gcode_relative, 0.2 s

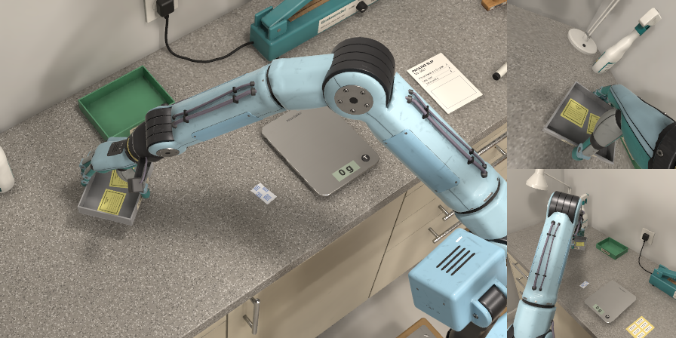R 792 408 987, 0 0 -100, 78 63 0, 96, tips 16 -15 121, 21 108 123, 4 106 125, -13 106 121, -28 101 104. Camera -52 769 2421, 42 -35 -84, -61 -79 4

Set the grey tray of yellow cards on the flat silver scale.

G91 G1 X0.0 Y0.0 Z0.0 A0.0 B0.0 C0.0 S91.8
